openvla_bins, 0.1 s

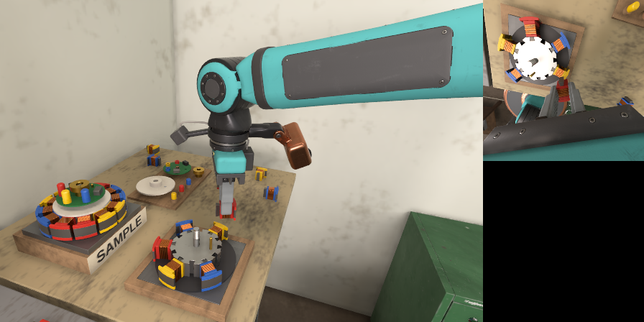R -31 82 539, -6 90 42, -16 -43 89, 20. Base. Camera 408, 6 -91 -42

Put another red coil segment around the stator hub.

129 132 119 128 136 131 1 128 128 128
